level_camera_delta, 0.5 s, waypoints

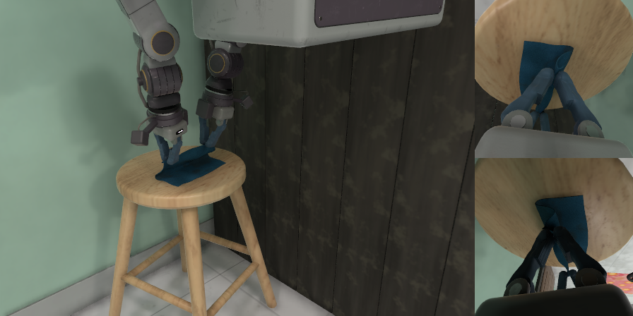R -75 304 856, -26 97 -1, 77 20 -61, 0. L -148 304 765, -5 96 26, -76 -20 61, 2. Base. Camera 808, -1 38 93, 100 3 0

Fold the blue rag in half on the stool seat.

R518529485497499495529 L517528486496499495527 B500500500
